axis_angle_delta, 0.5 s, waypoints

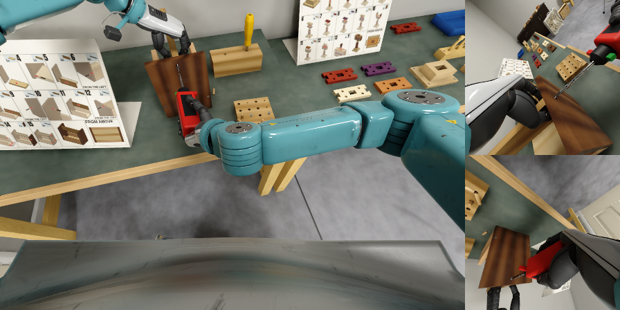R 448 97 991, 94 35 -2, -21 52 -82, 33, tips 0 25 122, 24 68 125, 5 77 126. L 626 156 991, 9 3 -100, -30 95 0, 11, tips 11 -32 123, 20 -58 125, 0 -58 125. Base. Head 0 62. Camera 125 0 1364, 47 0 -88, 0 -100 0

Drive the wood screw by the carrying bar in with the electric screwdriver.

right position: 0.9 0.1 0.4; rotation: 0.70 -0.39 -0.59 1.0; gripper: 1.9; thumb: 1.9 4.4 -1.9; index: -0.4 -2.9 -1.2; middle: -0.1 -2.2 -0.6
left position: -0.6 -0.5 0.0; rotation: 0.01 0.74 -0.67 0.8; gripper: 0.0; thumb: 1.0 -4.4 -2.5; index: -0.1 2.9 -1.6; middle: 0.5 1.7 -0.9
base: 0.0 0.0 0.0
